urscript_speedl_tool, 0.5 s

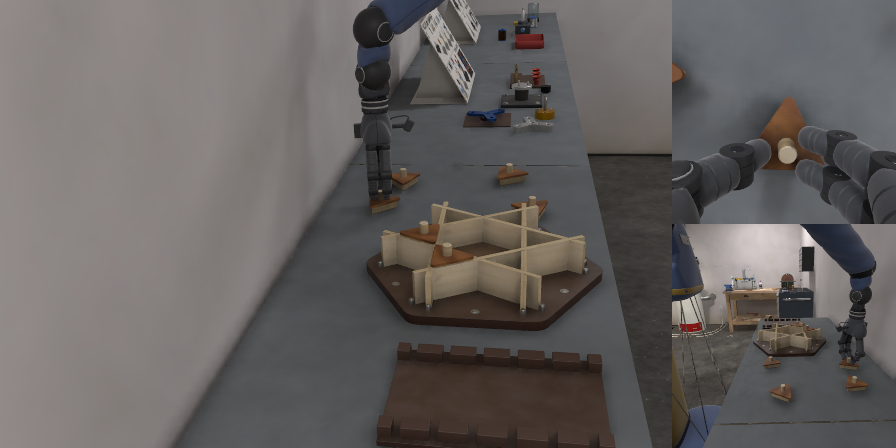R 54 629 1618, 0 100 -7, 0 -7 -100, 21, tips 0 -22 177, 15 21 178, -15 21 178. Camera 669, -3 40 92, 100 7 0

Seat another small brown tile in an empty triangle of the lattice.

speedl(in_tool([0.001, 0.001, 0.001, 0.00, 0.00, 0.00]), a=5)
rq_move(235)
set_thumb([0.000, 0.011, 0.000])
set_index([0.000, -0.009, 0.000])
set_middle([0.000, -0.006, 0.000])
